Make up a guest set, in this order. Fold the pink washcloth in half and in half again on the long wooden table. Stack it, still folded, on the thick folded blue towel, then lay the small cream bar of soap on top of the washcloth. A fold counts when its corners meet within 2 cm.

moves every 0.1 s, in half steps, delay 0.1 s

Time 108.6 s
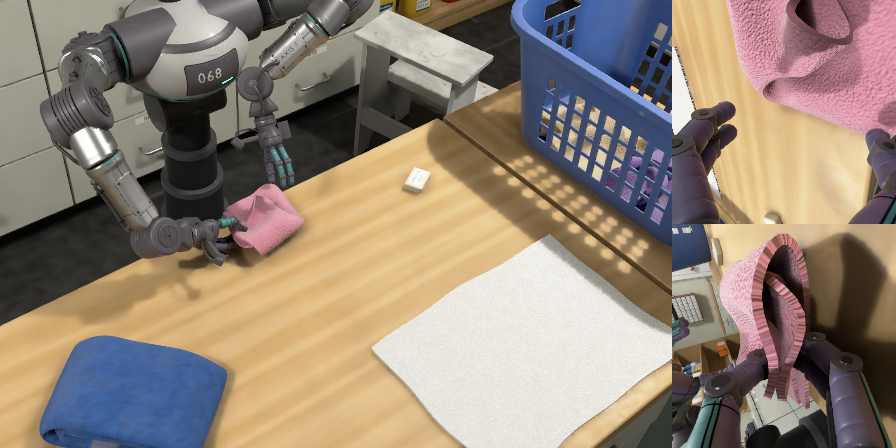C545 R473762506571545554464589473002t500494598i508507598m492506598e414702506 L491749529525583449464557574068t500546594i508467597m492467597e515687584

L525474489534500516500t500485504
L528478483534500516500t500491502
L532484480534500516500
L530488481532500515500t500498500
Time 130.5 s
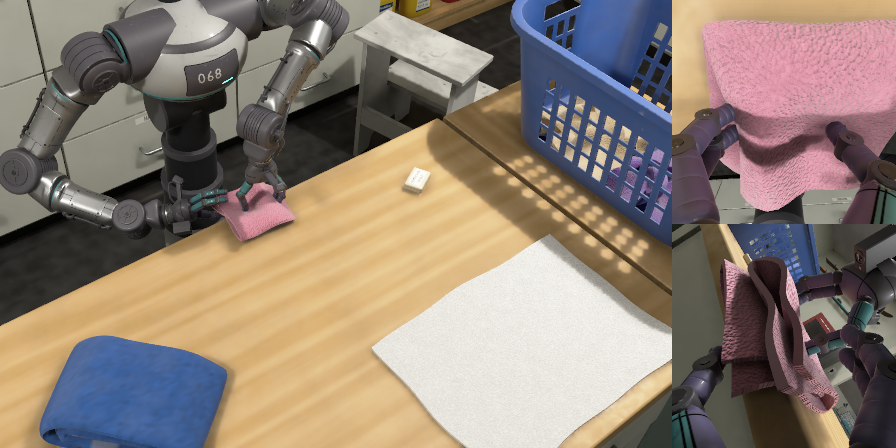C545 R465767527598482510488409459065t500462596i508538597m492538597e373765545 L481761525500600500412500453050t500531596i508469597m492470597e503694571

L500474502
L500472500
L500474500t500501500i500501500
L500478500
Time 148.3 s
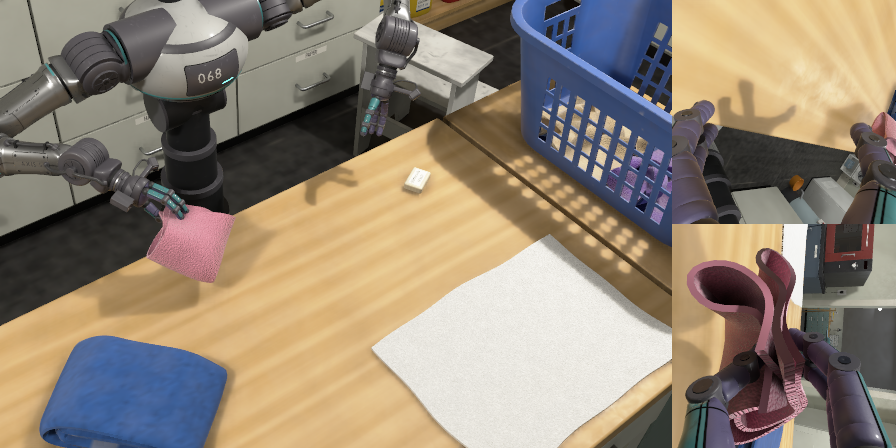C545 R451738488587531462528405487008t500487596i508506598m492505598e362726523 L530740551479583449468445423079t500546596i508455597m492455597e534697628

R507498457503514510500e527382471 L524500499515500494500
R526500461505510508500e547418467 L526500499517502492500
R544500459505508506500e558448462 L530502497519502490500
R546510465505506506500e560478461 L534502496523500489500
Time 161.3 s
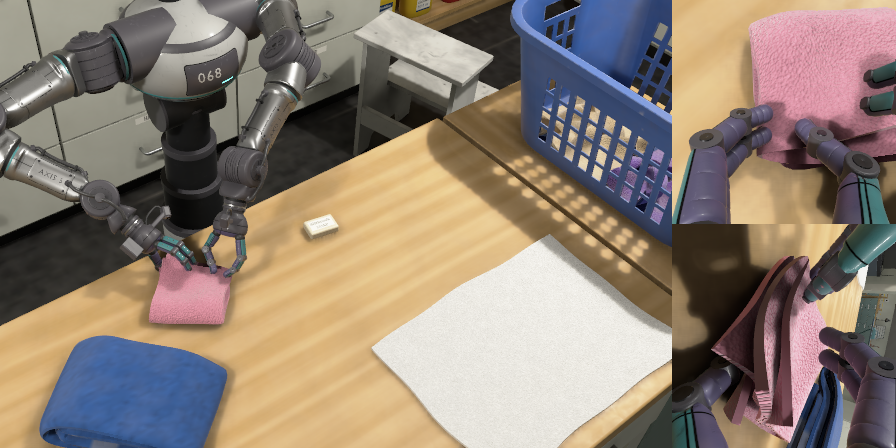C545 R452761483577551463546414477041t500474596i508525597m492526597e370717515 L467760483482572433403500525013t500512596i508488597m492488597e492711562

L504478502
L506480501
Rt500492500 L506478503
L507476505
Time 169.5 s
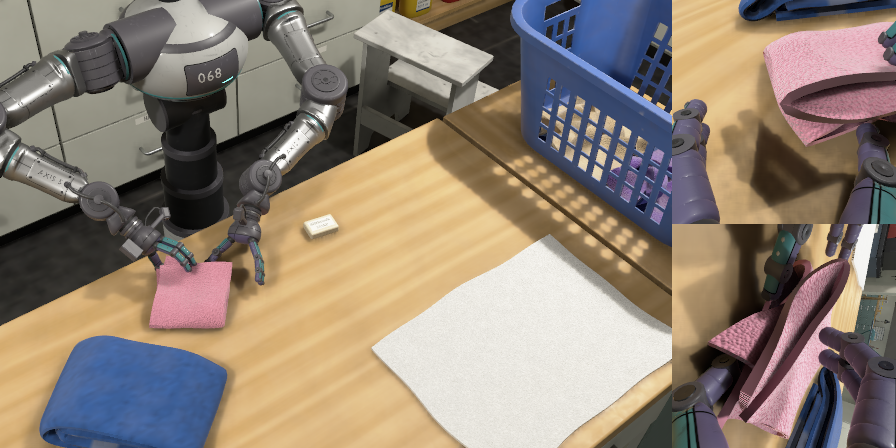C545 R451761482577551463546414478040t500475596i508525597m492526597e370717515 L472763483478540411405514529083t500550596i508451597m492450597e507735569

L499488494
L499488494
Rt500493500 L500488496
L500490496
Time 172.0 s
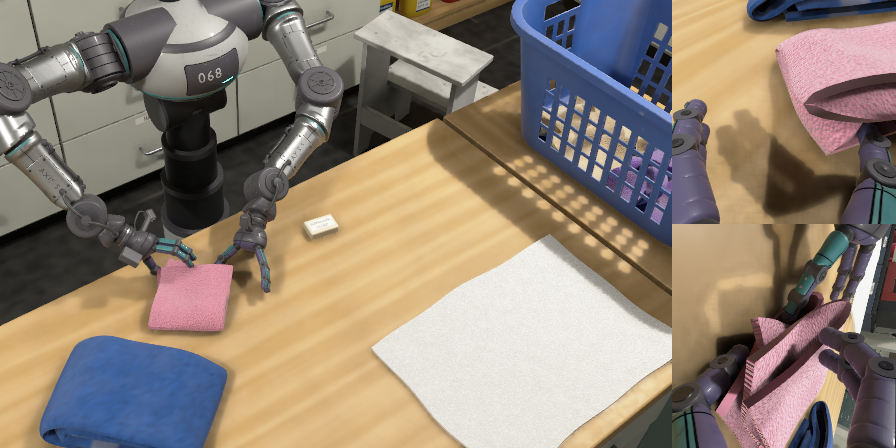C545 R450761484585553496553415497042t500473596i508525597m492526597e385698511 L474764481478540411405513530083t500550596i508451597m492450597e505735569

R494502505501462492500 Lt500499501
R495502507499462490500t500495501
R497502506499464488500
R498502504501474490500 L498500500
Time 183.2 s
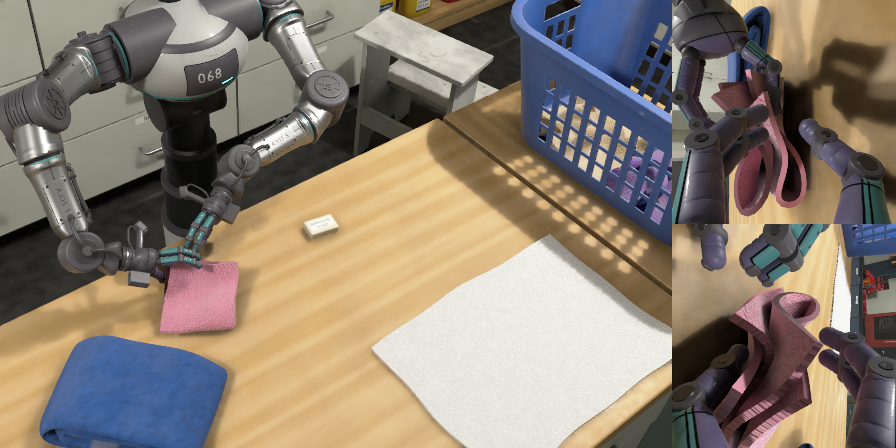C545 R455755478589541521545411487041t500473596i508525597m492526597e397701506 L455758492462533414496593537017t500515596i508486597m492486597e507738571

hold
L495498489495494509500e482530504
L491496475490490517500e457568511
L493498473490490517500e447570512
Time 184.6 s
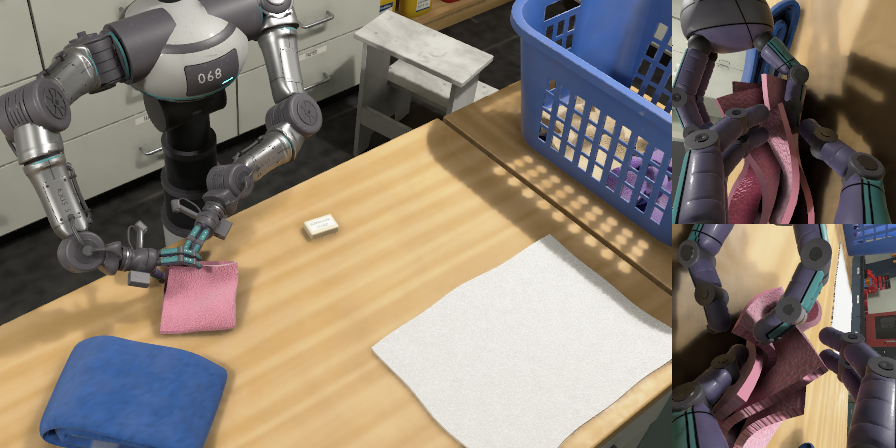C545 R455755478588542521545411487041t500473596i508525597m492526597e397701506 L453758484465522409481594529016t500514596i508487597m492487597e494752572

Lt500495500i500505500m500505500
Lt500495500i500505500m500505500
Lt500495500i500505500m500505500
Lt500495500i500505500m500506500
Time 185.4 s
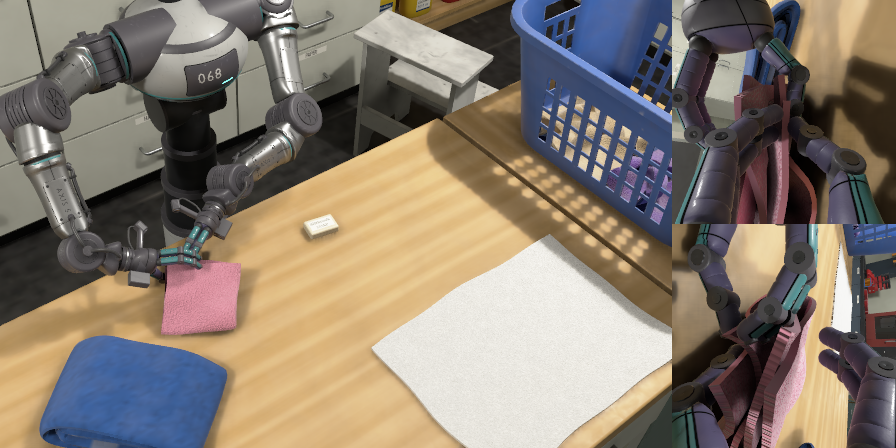C545 R455755478588542521545411487042t500473596i508525597m492526597e397701506 L453758484465522409481594529002t500507598i508494598m492493599e494752572

Lm500505498
Rt500503500 Lt500490496i500508497m500509496
Lt500481491i500512493m500515493
Lt500475485i500517489m500520489
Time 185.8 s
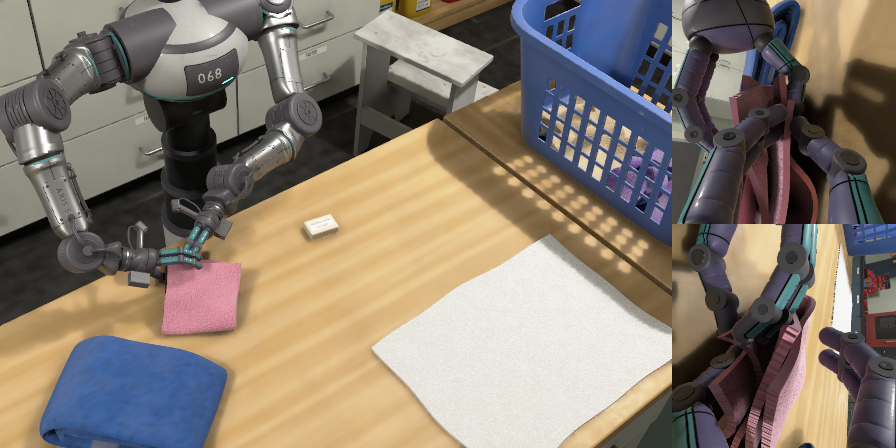C545 R455755478589542521545411487042t500472596i508525597m492526597e397702506 L453758484465522409481594529001t500507598i508496598m492494599e494752572

Rt500504499 Lt500476485i500518489m500521488
hold
Rt500505499
Lm500520489
hold
R500500502t500505499
R500502502t500506499
R500506502
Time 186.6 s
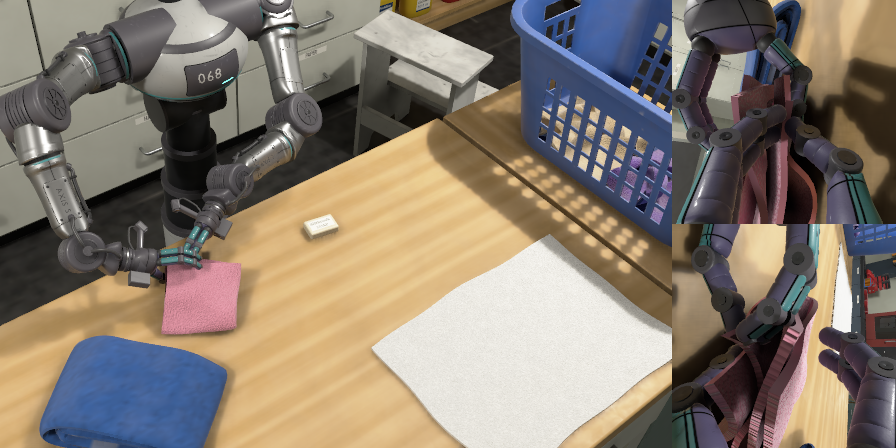C545 R455756478589542521545411487041t500473596i508525597m492526597e397702506 L453758484465521409481594529000t500506597i508496598m492494599e494752572

R500508502500502502500t500505500 L498502500502500498500
R500508502t500505500 L498502500502500496500
R500508502500502502500t500504500 L496502500501502492500
R500510502500502502500 L494502501501502492500
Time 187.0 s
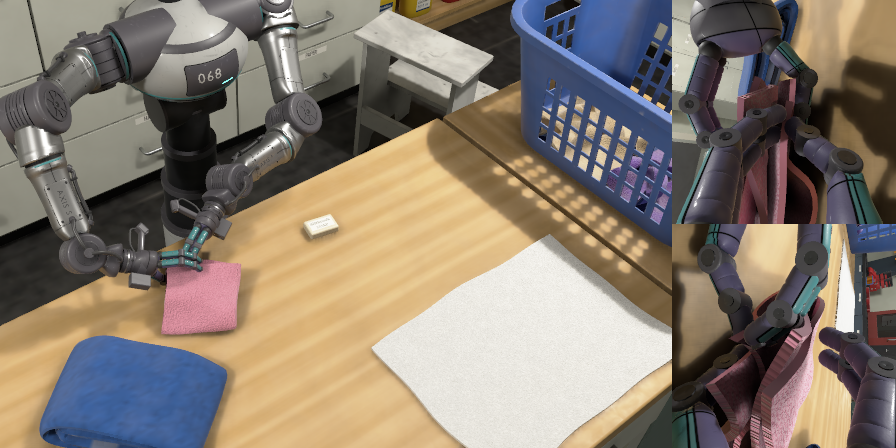C545 R455758478588542520545412486039t500476596i508525597m492526597e398702506 L453758484466523409484594530000t500506597i508496598m492495598e494751572

R500510504 L494502501501502492500
R500510504500502502500t500502500 L494502501501500492500
R500508502t500501500 L492502501501500492500
R500506500498500502500t500500501 L492502501501500492500e490504499
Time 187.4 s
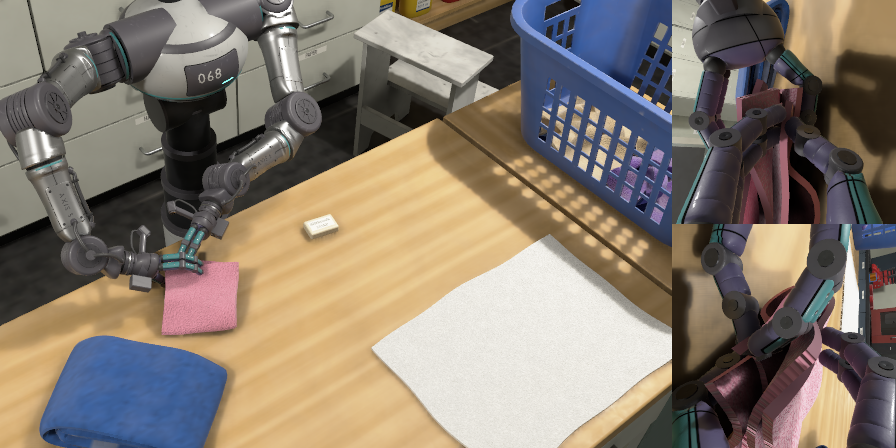C545 R455760479588544519546413486038t500477596i508525597m492526597e398703506 L451759484467526409490595531000t500506597i508496598m492496598e493751571

R500504500t500499500 L492502501501502492500e488506499
R500504502t500499500 L492502501501502494500e486506502
Rt500499500 L492500501502500496500e486504502
Rt500499500e494504501 L494500501e488506501
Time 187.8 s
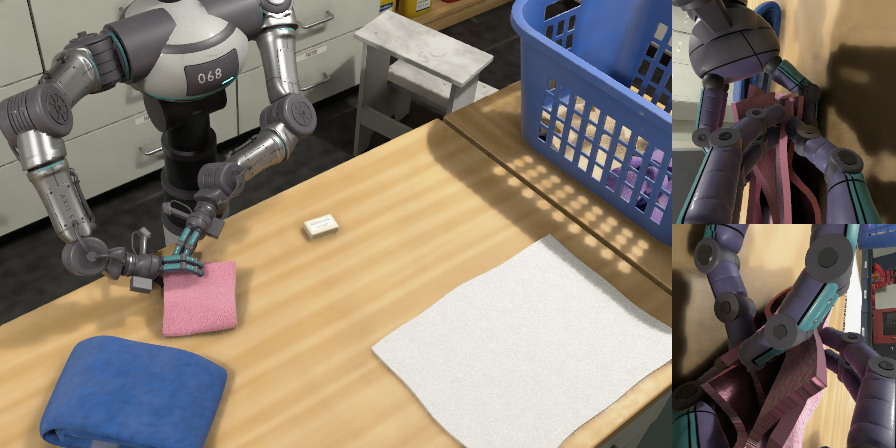C545 R455761479588544519547413487039t500476596i508525597m492526597e398703506 L450759484467529410495595532000t500506597i508495598m492496598e490752571

Rt500499500 L496500500500500498500e490506501
Rt500499500 L496500500e492506501
Rt500499500 L498500500
hold
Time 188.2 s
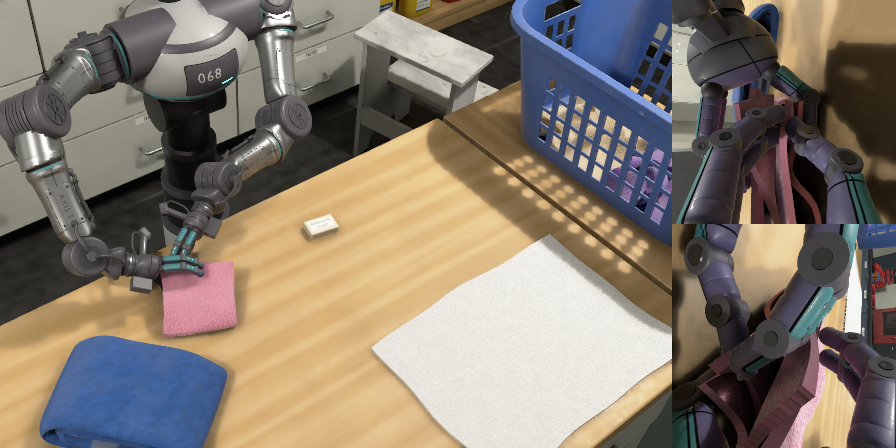C545 R455761479588544519547413487040t500474596i508525597m492526597e397704506 L449760484468529410496595532000t500506597i508495598m492496598e489753572

hold
R500498498499510494500 L500498500e490508503
R498496496498518486500 L500498500498500500500e481514508
R495494494496520482500 L498498500496500500500e475518511
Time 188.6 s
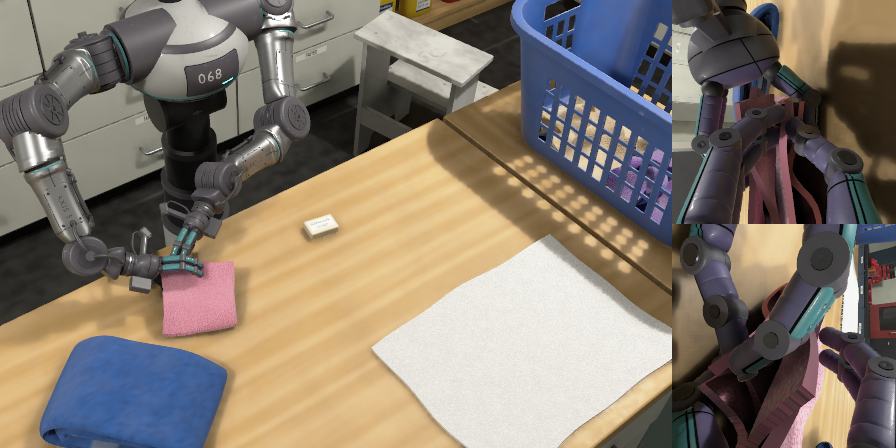C545 R455761478591540513542410484041t500474596i508525597m492526597e394704506 L449760484468528410495595531000t500506597i508495598m492496598e487754572

R495494494494522483500 L498498500496500500500e475518511
R495494494494524483500 L500498502496498500500e477516511
R496492496492524481500 Le481512508
R496494496492520483500 L500498500498500500500
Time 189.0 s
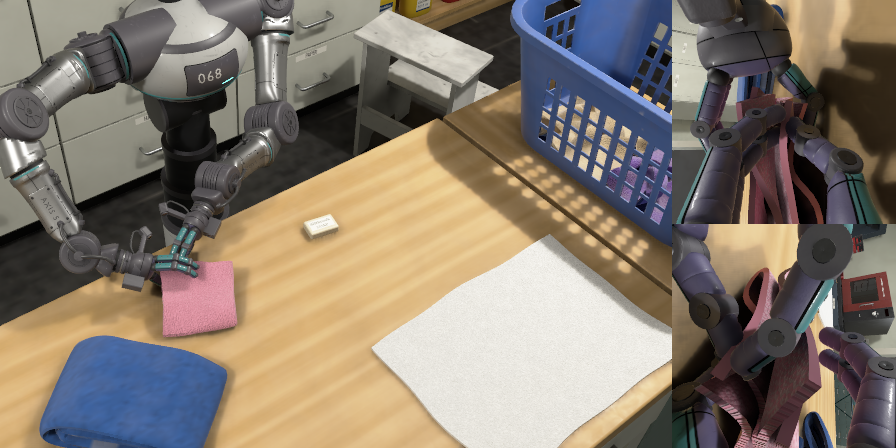C545 R454759477596526493524405483041t500474596i508525597m492526597e385708508 L449759484468526409495596529000t500506597i508495598m492496598e482758574

R496494496492518485500 L500500500
R496496498495514487500
R496496500495510490500
R498498500498506496500t500501500
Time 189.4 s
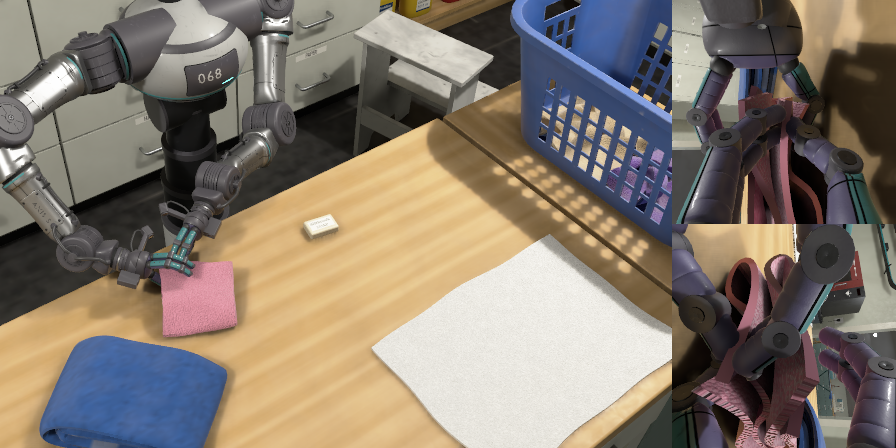C545 R454758476597518484515402485041t500473596i508525597m492526597e380713509 L449759484468525409495596528000t500506597i508495598m492496598e482758574

hold
hold
R500500500t500502500i500498500m500498500 L500498500e492502503
Rt500505500i500495500m500495500 L500496500
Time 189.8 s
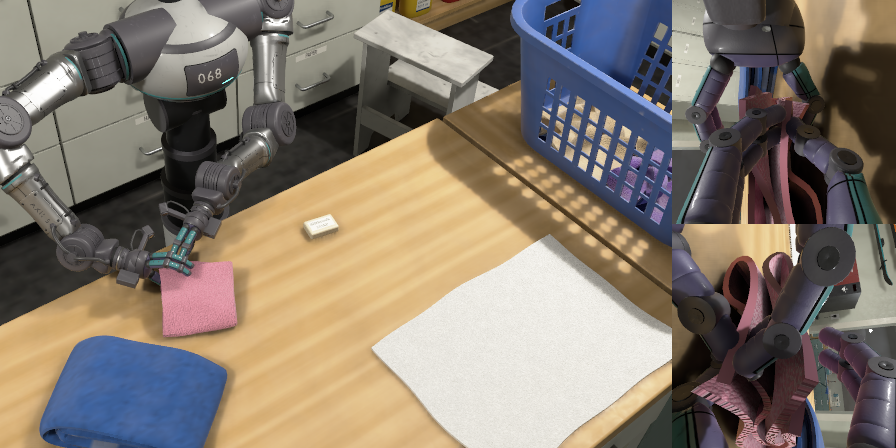C545 R454758476597517483515402485040t500474596i508525597m492525597e380713509 L449759484468525409495596528000t500506597i508495598m492496598e482758575

R500502500
Rt500505500i500495500m500495500 L500496500
Rt500505500i500495500m500495500
R500500500t500505500i500495500m500495500 L500496500
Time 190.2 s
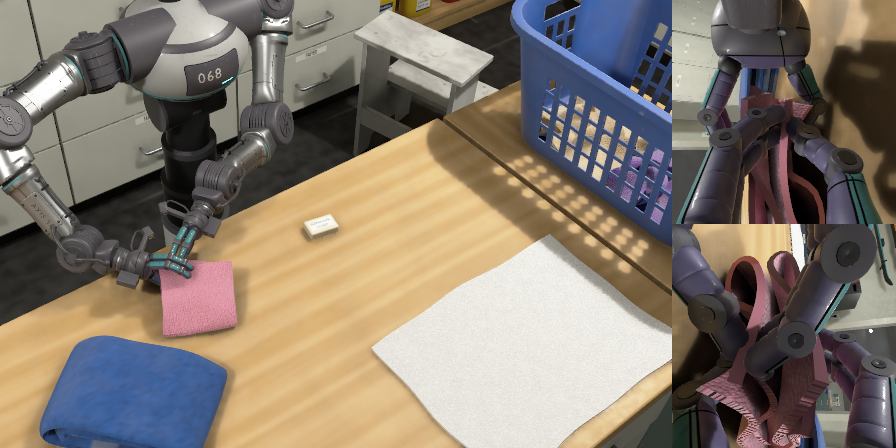C545 R454758476597517483515402485030t500478596i508519597m492520597e380713509 L449758484468525409495596528000t500506597i508495598m492496598e481758574

Rt500506500i500495500m500495500 L502496500
R500502500t500506500i500495500m500495500
Rt500506500i500495500m500495500 L500498500
Rt500506500i500495500m500495500 L500496500
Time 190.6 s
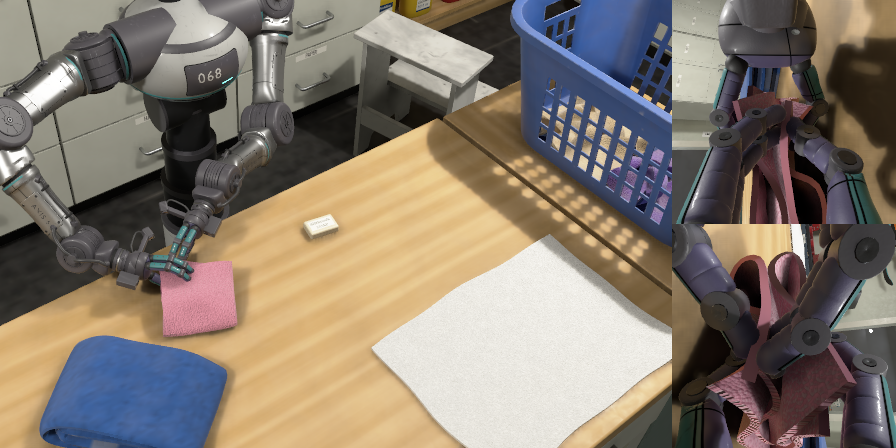C545 R454759476597518483515402485021t500483597i508515597m492514597e381713509 L449758484468525409495596528000t500506597i508495598m492496598e481758574

R500500502t500507499i500494500m500495500
Rt500507499i500494500m500495500
Ri500493499m500494499
Rt500502499i500492499m500493499
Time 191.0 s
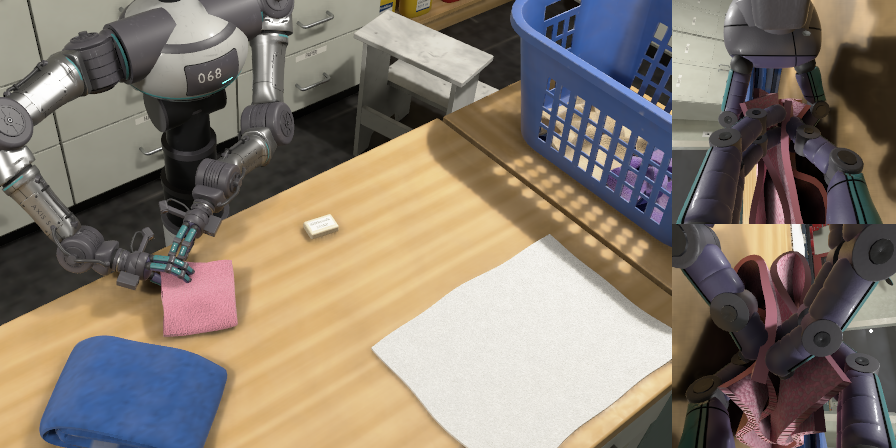C545 R454759476597518483515402485016t500485597i508513598m492511598e381713509 L449758484468525409495596528000t500506597i508495598m492496598e481757574

Ri500492499m500493499
Ri500491499m500493499
Ri500491499m500493499
Rt500504499i500490498m500493499
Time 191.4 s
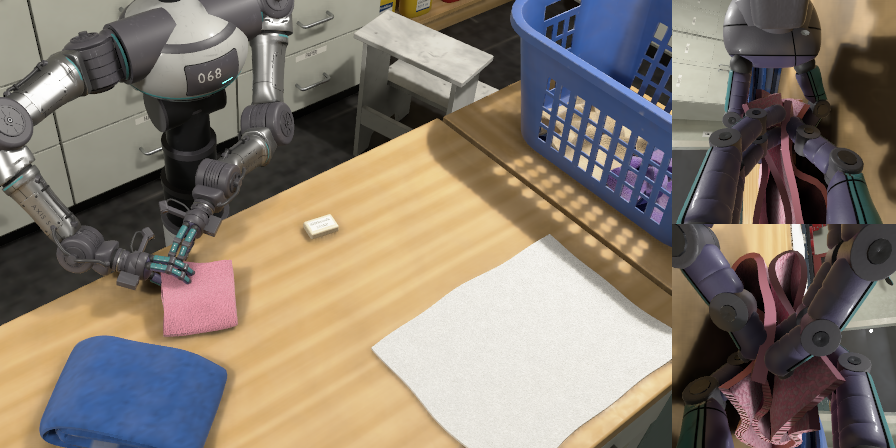C545 R454759476597518483515402485015t500482597i508509599m492507598e381713509 L449758484468525409495596528000t500506597i508495598m492497598e481758574

Rt500504499i500490498m500492499
Rt500504499i500495498m500492499
Rt500509497i500491496m500493497
Rt500517494i500485493m500489493
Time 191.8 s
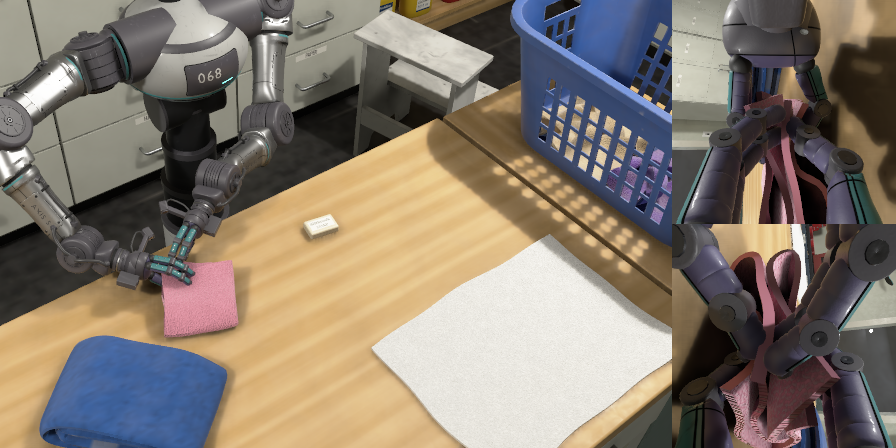C545 R454759476597518483515402485014t500481597i508508599m492504599e381713509 L449758484468525409495596528000t500506597i508495598m492497598e481757574

Rt500524490i500480490m500484490
Rt500524489i500480489m500483490
R500500500
hold
Ri500481490
hold
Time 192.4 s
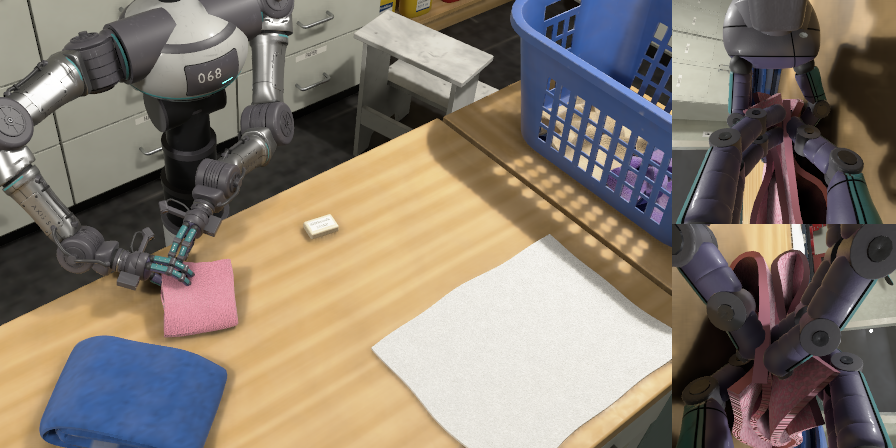C545 R454759476597518483515402485009t500484596i508506598m492503597e381713509 L449758484468525409495596528000t500506597i508495598m492497598e481758574

Lt500478486i500518490m500517490
Lt500485490i500512493m500511493
Lt500498496i500500497m500499497
Lt500507499i500492499m500490499
Lt500508499i500491499m500490499
Lt500507500i500491500m500488501
Lt500503500i500496500m500488502
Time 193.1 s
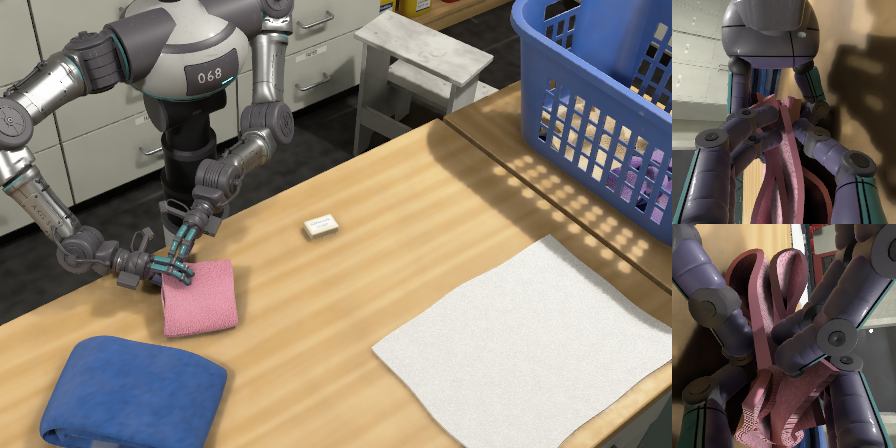C545 R454759476597518483515402485009t500485596i508506598m492503598e381713509 L449758484468525409495596529013t500514596i508487597m492493595e481757574

L500498500i500499500m500487502
Lm500487502
Lm500487503
Lm500486503
L500498504m500486503
L505498508m500485503
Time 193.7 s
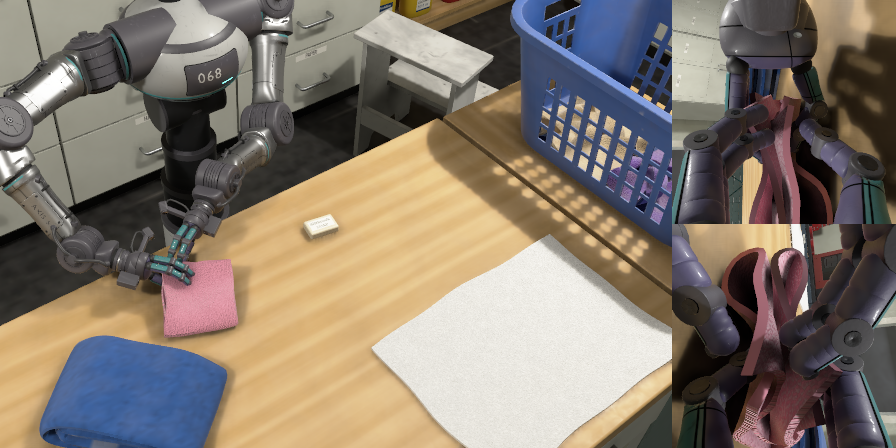C545 R454759476597517483515402485009t500485596i508507598m492503598e381713509 L449758484468526409495596529016t500515596i508486597m492490595e481758574

L512494517m500485503
L517490528m500485502
L522490532m500488502e536514518
L521492530500502498500m500504500e546506513
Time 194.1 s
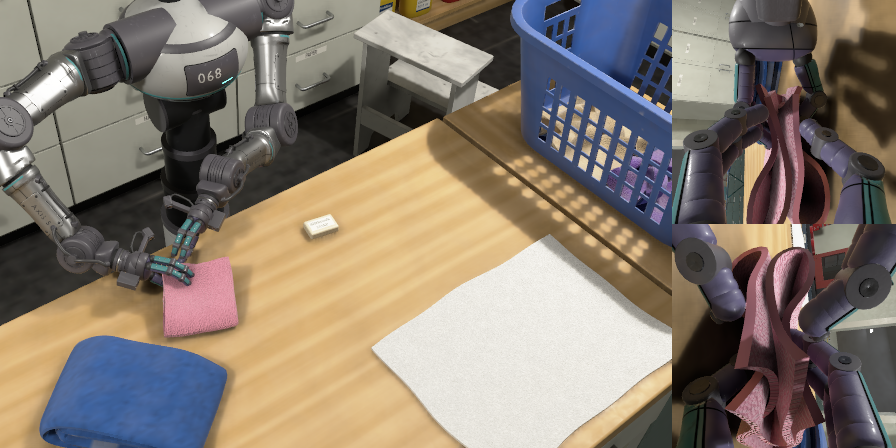C545 R454759476597518483515402485008t500485596i508505598m492503598e381713509 L452756489468525409495596528023t500515596i508486597m492476598e486761578

L523492528501506492500m500510499
L525490529503510488500
L528488531502514482500m500506499
L527486529502518480500
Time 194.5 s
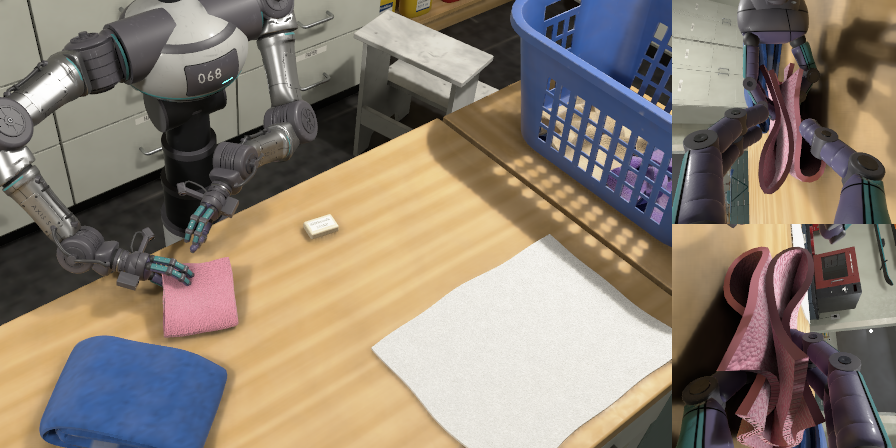C545 R454759476597518483515402485008t500485596i508505598m492503598e381713509 L457755494465528411503596529019t500515596i508486597m492484597e497760580

L518490518500514486500
hold
L500500502500500498500
L500500500
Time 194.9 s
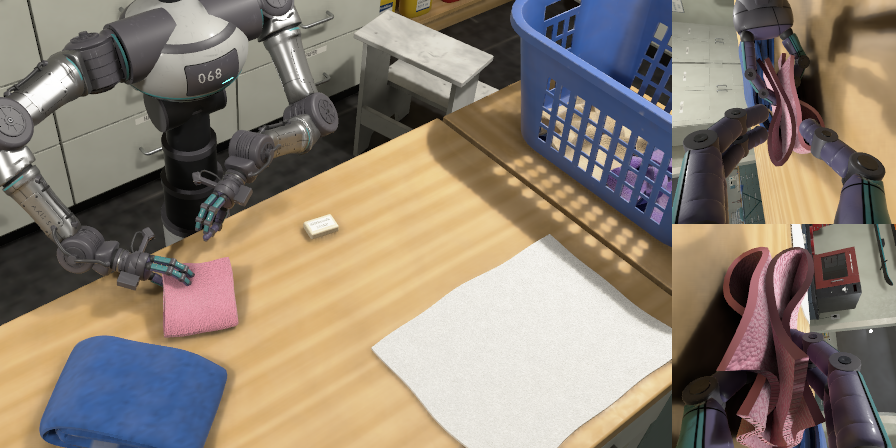C545 R454759476597518483515402485008t500485596i508505598m492503598e381713509 L460753497461532414513595529018t500515596i508486597m492486597e502758581

hold
R500496500 L502496500
R504478496498500502500 L502482502
R507460493499500506500 L504468504
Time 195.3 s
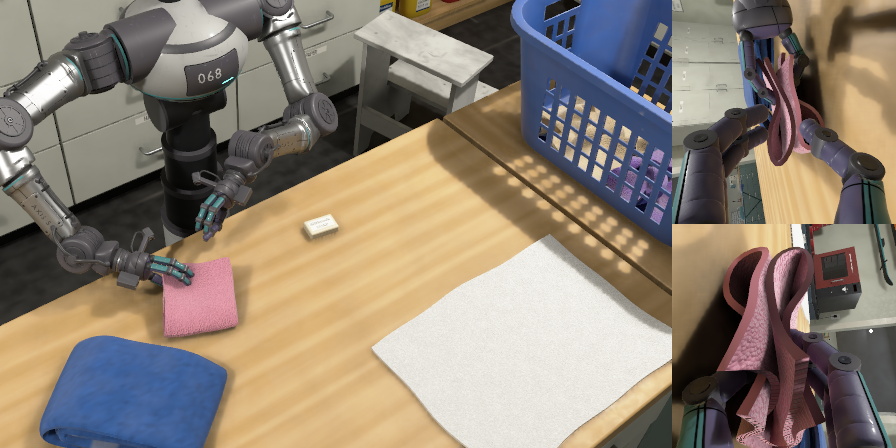C545 R454758476597518483515402485008t500485596i508505598m492503598e380712509 L460753497461532414513595529018t500515596i508486597m492486597e502757580

R509452491497500508500 L506462503
R509452489497500508500 L506462503
R509452489497500508500 L506462503
R509448487497500508500 L506462503e503486492
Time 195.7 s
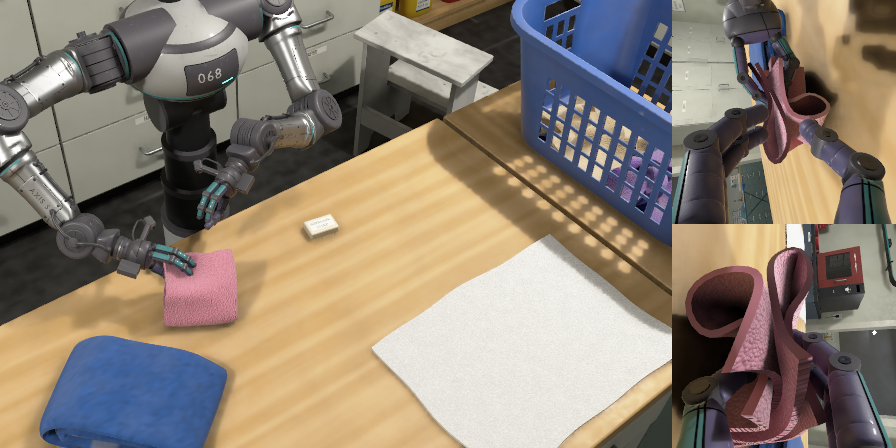C545 R456749474596523483521403487008t500485596i508505598m492503598e380705510 L461745498461532414513595529018t500515596i508486597m492486597e505753578

R511442487495502511500e507458509 L506464503e503488492
R509438487495504511500 L506464503
R507440487493506513500 L504464504e515476490
R505446489494506515500 L504468504e519470492
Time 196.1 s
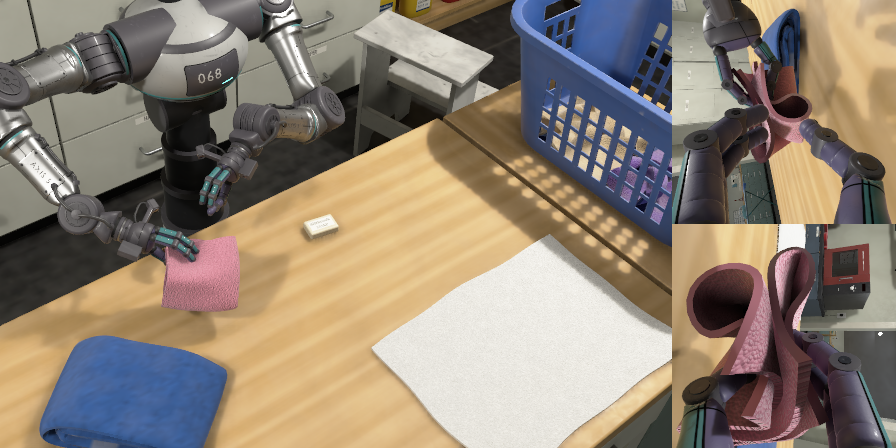C545 R457737471593530480528405490008t500485596i508505598m492503598e383695513 L463737499461532414513595529018t500515596i508486597m492486597e506750576

R501466494t500521490 L504480502e513478495
R500486498
R500498498498500500500
R500500500
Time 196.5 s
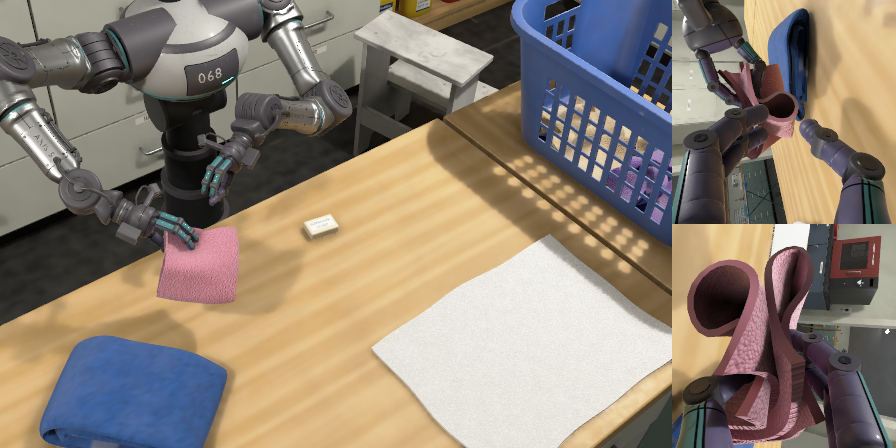C545 R458731469591534477533406492008t500485596i508505597m492503597e384690515 L463734499461532414513595529018t500515596i508486597m492486597e508747576

hold
hold
hold
hold
